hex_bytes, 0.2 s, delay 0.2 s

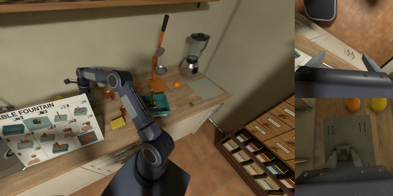R -477 563 491, -40 90 -19, -43 -1 90, 38. L -572 427 -155, 0 100 0, -59 0 -81, 110. Base. Head -54 48. Camera 639, 0 74 67, 100 0 0

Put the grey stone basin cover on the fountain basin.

72C757723800800800FCD800800800800800800000800800800800800
